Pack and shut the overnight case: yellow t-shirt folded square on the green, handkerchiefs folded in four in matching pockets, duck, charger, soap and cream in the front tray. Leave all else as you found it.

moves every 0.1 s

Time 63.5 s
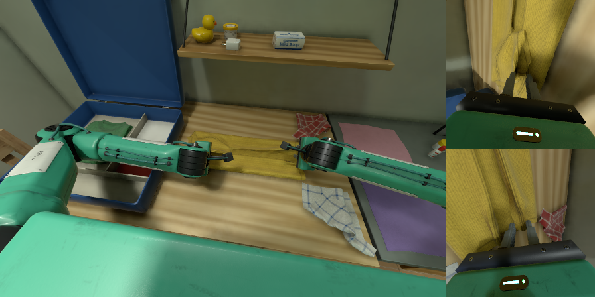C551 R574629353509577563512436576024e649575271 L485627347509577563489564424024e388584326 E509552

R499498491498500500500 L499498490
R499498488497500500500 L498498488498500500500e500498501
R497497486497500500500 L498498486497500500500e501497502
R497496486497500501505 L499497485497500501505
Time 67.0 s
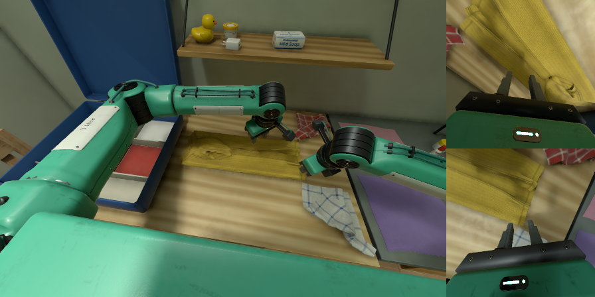C551 R572616326505594534592483535032e652571266 L535612357504597526411515456034e440564345 E509552

R499505499498513504500 L538506511498515504500
R499507501498513504500 L541508510498516503500
R500508502498513504500 L543510508498516503500
R499508502498513504500 L542512507498515503500
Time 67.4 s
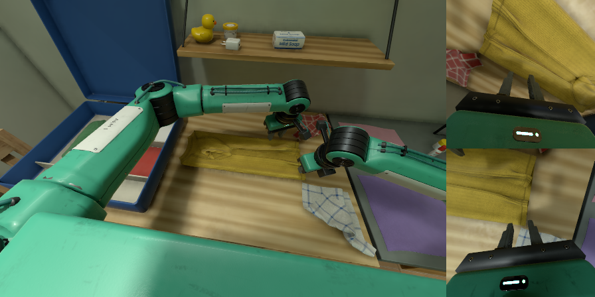C551 R572619327505595530598489516032e650574267 L553616362503598521403508478032e458563343 E509552

R499508502498513504500 L540513506498516503500
R499508502498513505500 L538514504498516502500
R499508502498513505500 L535514503498515502500e541502484
R499507502498513504500 L531511502498515503500
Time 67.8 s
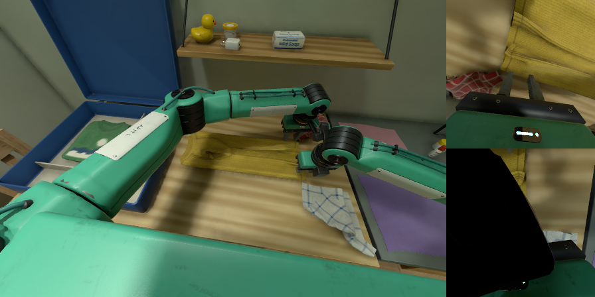C551 R572623328504597526600497496032e649577268 L570623364503599516400503501032e476565337 E509552

R498505501499512503500 L525508502498515503500
R498502500499507502500 L514505501499509502500
R499500499 L504501500500503500500
hold
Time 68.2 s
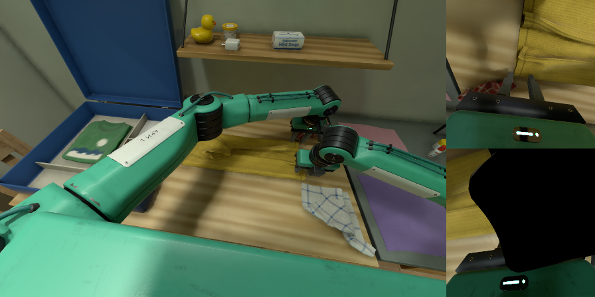C551 R571625328504597524599500485032e648578268 L577625365502599513401500515032e486565332 E509552

hold
hold
hold
hold
L498498499
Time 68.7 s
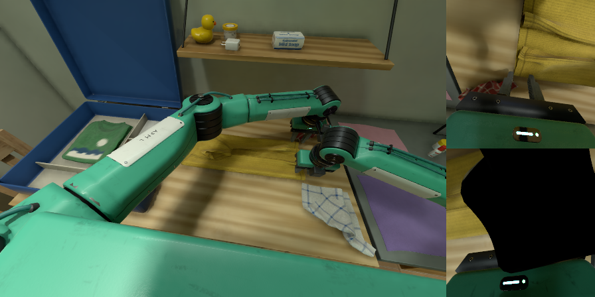C551 R571625328504597524599500485032e648578268 L577625365502599514401500515032e486565333 E509552

hold
hold
hold
R499503500 L499503500
R500508500 L499508500
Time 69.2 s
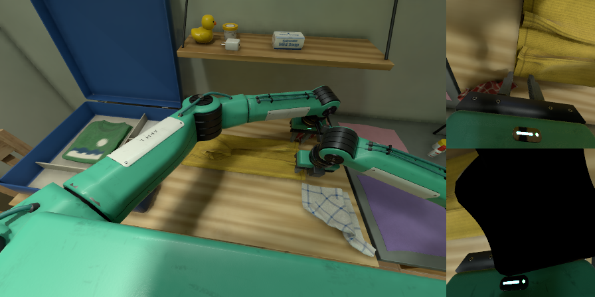C551 R571626328504597524599500485032e649579268 L577626365502599514401500515032e486565333 E509552

R500511499 L499511499
R500511499 L499511499
R499511499 L499511499
R499510499 L499510499
